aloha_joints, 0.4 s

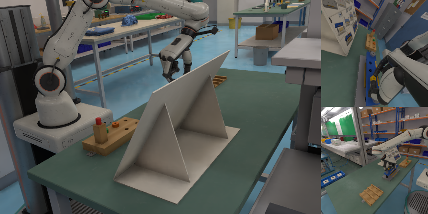R joints -51 30 80 -61 133 113, 419 340 86, 0 -1 -100, -34 -94 1, 5, tips 24 46 155, 26 81 156, 9 64 89, -14 61 79, -31 60 72. Torso joints 375. Base. Camera 1080 -645 465, -57 73 -37, 81 59 -7
[-0.891, 0.523, 1.403, -1.068, 2.321, 1.968, 0.04, 0.024, 0.046, 0.155, 0.026, 0.081, 0.156, 0.009, 0.064, 0.089, -0.014, 0.061, 0.079, -0.031, 0.060, 0.072, 0.375, 0.000, 0.000, 0.000]

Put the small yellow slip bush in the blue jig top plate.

[-0.891, 0.529, 1.415, -1.046, 2.291, 1.994, 0.00, 0.025, 0.050, 0.153, 0.027, 0.077, 0.154, 0.009, 0.064, 0.089, -0.014, 0.062, 0.080, -0.031, 0.060, 0.072, 0.375, 0.000, 0.000, 0.000]
